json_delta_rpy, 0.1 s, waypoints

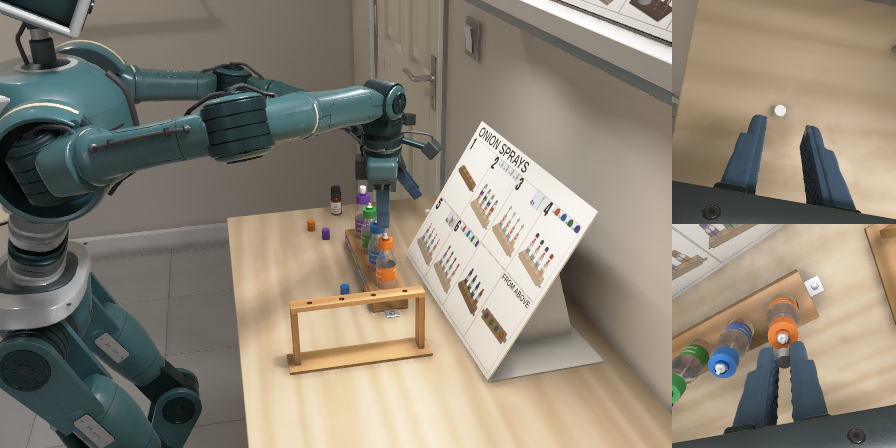R 560 -171 1014, 0 0 -100, -26 -97 0, 11. L 703 156 915, 57 -6 -82, -11 -99 0, 28. Base. Camera 301 -1313 1575, 14 89 -44, 98 -17 -4

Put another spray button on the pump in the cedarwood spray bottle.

{"right": {"position": {"x": 1.6, "y": -0.8, "z": -6.4}, "rotation": {"roll": 0.0, "pitch": -0.3, "yaw": 0.0}, "grip": 0.01}, "left": {"position": {"x": 3.0, "y": -0.8, "z": -6.4}, "rotation": {"roll": -0.1, "pitch": -0.1, "yaw": 0.1}}, "base": {"forward": 0.0, "left": 0.2, "turn_left": 0.0}}
